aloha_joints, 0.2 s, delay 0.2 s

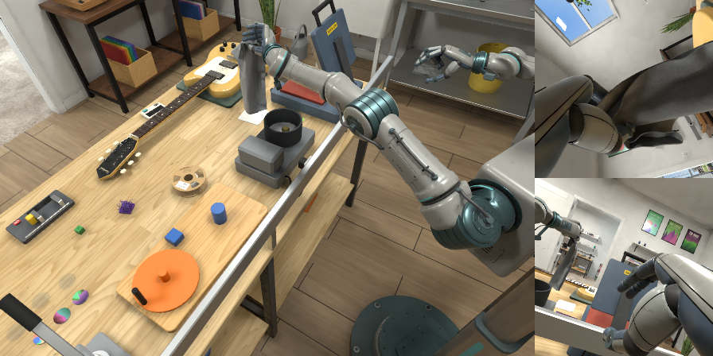R joints 78 97 107 132 76 14 -152, 521 -192 1155, 50 53 -69, 72 19 67, 50, tips 15 15 122, 24 80 123, 7 80 123, -9 31 78, -18 32 70. L joints 120 8 9 44 -55 17 -43, 884 243 1231, 88 45 -16, -47 86 -18, 0, tips 19 -50 120, 23 -63 123, 4 -46 123, -13 -50 120, -28 -65 107. Torso joints 830. Camera -66 728 1782, 58 -32 -75, -53 -85 -4
[2.103, 0.144, 0.157, 0.764, -0.955, 0.292, -0.758, 0.00, 0.019, -0.050, 0.120, 0.023, -0.063, 0.123, 0.004, -0.046, 0.123, -0.013, -0.050, 0.120, -0.028, -0.065, 0.107, 1.367, 1.689, 1.865, 2.307, 1.331, 0.239, -2.650, 0.53, 0.015, 0.015, 0.122, 0.024, 0.080, 0.123, 0.007, 0.080, 0.123, -0.009, 0.031, 0.078, -0.018, 0.032, 0.070, 0.830]

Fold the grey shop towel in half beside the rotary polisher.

[2.075, 0.146, 0.172, 0.742, -1.001, 0.288, -0.729, 0.00, 0.022, -0.081, 0.097, 0.020, -0.042, 0.115, 0.005, -0.035, 0.116, -0.013, -0.050, 0.120, -0.027, -0.066, 0.107, 1.367, 1.687, 1.865, 2.305, 1.330, 0.239, -2.650, 0.53, 0.015, 0.015, 0.122, 0.024, 0.080, 0.123, 0.006, 0.080, 0.123, -0.009, 0.031, 0.078, -0.018, 0.032, 0.071, 0.830]
